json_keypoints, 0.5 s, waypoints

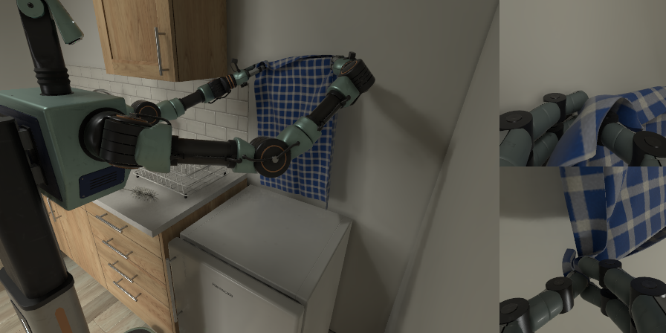R 742 -484 646, 89 43 13, -44 90 4, 0, tips 0 -5 145, 12 5 149, -12 4 147. L 819 -132 613, 67 -62 40, -69 -72 4, 0, tips 0 5 146, 12 -4 147, -12 -6 148. Camera -232 -759 683, 76 50 -41, 56 -83 2
{"right": {"points": [634.9, -535.1, 630.8, 746.6, -492.5, 645.4, 737.8, -474.5, 646.3], "thumb": [0.0, -4.7, 144.9], "index": [11.5, 4.6, 148.6], "middle": [-11.5, 4.3, 147.1]}, "left": {"points": [738.9, -57.3, 565.2, 812.5, -139.3, 613.8, 826.4, -124.9, 613.1], "thumb": [0.0, 4.9, 146.4], "index": [11.5, -3.6, 146.6], "middle": [-11.5, -5.7, 147.5]}}

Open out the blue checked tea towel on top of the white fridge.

{"right": {"points": [633.8, -536.1, 631.3, 745.4, -493.4, 646.0, 736.6, -475.4, 646.9], "thumb": [0.0, 17.0, 132.0], "index": [11.5, -16.7, 136.5], "middle": [-11.5, -15.0, 137.0]}, "left": {"points": [738.5, -56.6, 565.0, 812.0, -138.6, 613.7, 825.9, -124.2, 612.9], "thumb": [0.0, -21.1, 130.5], "index": [11.5, 14.8, 136.4], "middle": [-11.5, 14.5, 137.0]}}
